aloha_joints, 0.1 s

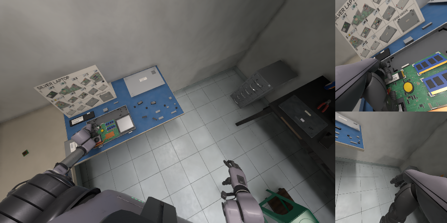R joints -52 27 136 1 -46 27, 230 -331 976, 0 0 -100, 100 0 0, 96, tips 15 -12 123, 26 105 124, 5 106 125, -16 106 122, -40 102 103. L joints -38 41 83 0 -36 86, 196 608 823, -6 -8 -100, -53 -84 10, 16, tips 15 -25 108, 23 -68 111, 5 -44 74, -11 -40 66, -27 -37 60. Torso joints 622. Base. Head 19 69. Camera 213 18 1709, 34 12 -93, 32 -95 0
[-0.655, 0.723, 1.443, 0.005, -0.620, 1.501, 0.16, 0.015, -0.025, 0.108, 0.023, -0.068, 0.111, 0.005, -0.044, 0.074, -0.011, -0.040, 0.066, -0.027, -0.037, 0.060, -0.910, 0.479, 2.368, 0.011, -0.810, 0.469, 1.00, 0.015, -0.012, 0.123, 0.026, 0.105, 0.124, 0.005, 0.106, 0.125, -0.016, 0.106, 0.122, -0.040, 0.102, 0.103, 0.622, 0.000, 0.000, 0.000, 0.328, 1.200]

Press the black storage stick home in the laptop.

[-0.721, 0.797, 1.565, 0.037, -0.695, 1.561, 0.21, 0.015, -0.024, 0.108, 0.023, -0.075, 0.112, 0.005, -0.043, 0.074, -0.011, -0.040, 0.065, -0.027, -0.037, 0.060, -0.911, 0.483, 2.368, 0.010, -0.809, 0.474, 1.00, 0.015, -0.012, 0.123, 0.026, 0.105, 0.124, 0.005, 0.106, 0.125, -0.016, 0.106, 0.122, -0.040, 0.102, 0.103, 0.622, 0.000, 0.000, 0.000, 0.328, 1.200]
